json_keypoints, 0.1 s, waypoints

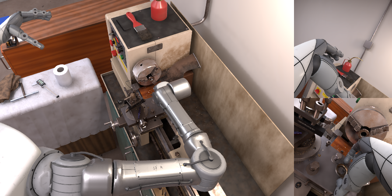R 630 -299 216, 0 0 -100, 66 75 0, 26, tips 15 21 122, 17 80 123, 7 47 80, -11 44 71. L 486 85 642, 37 -85 -37, -91 -27 -31, 104, tips 9 10 133, 25 -112 135, 7 -113 135, -11 -113 131. Camera -83 -548 1252, 55 25 -80, 37 -93 -3
{"right": {"points": [629.8, -299.4, 335.6, 614.8, -316.3, 215.5, 645.4, -281.8, 215.7], "thumb": [14.8, 21.0, 122.2], "index": [16.7, 79.8, 123.1], "middle": [6.8, 46.7, 80.0], "ring": [-10.6, 43.5, 71.0]}, "left": {"points": [441.3, 186.8, 687.0, 429.7, 68.4, 623.2, 542.6, 101.2, 661.6], "thumb": [8.8, 9.9, 133.1], "index": [24.9, -112.5, 134.8], "middle": [6.5, -112.5, 135.3], "ring": [-11.4, -113.2, 131.3]}}

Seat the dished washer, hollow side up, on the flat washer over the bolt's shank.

{"right": {"points": [631.2, -299.0, 332.5, 617.6, -313.7, 212.6, 643.1, -284.5, 212.4], "thumb": [15.8, 26.0, 122.2], "index": [17.7, 74.9, 123.2], "middle": [6.9, 46.8, 80.1], "ring": [-10.7, 43.5, 70.1]}, "left": {"points": [441.8, 186.7, 686.8, 430.2, 68.3, 623.0, 543.1, 101.2, 661.5]}}
